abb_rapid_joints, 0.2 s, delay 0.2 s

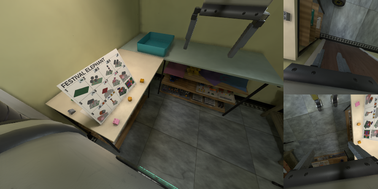R joints 104 11 -71 77 -81 114 -110, 444 -24 1219, 0 0 -100, 0 100 0, 110. L joints 85 136 -114 84 -82 64 -144, -21 663 903, 0 -1 -100, -100 -2 0, 40. Torso joints 474. Base. Head 25 50. Camera 110 33 1343, 58 27 -77, 42 -91 0
T_ROB_R: MoveAbsJ [104.2,11.3,-70.8,76.5,-80.5,114.2,-110.4], vmax, fine, tool0;
T_ROB_R: g_MoveTo 110.0;
T_ROB_L: MoveAbsJ [84.9,136.4,-113.6,83.7,-82.4,63.8,-144.3], vmax, fine, tool0;
T_ROB_L: g_MoveTo 40.4;
Set_torso [474.0];
Set_base [0.0,0.0,0.0];
Set_head [25.1,50.0];

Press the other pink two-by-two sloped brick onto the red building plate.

T_ROB_L: MoveAbsJ [78.4,140.5,-108.3,102.1,-85.7,63.3,-128.8], vmax, fine, tool0;
T_ROB_L: g_MoveTo 50.4;
Set_base [-0.2,0.0,0.0];
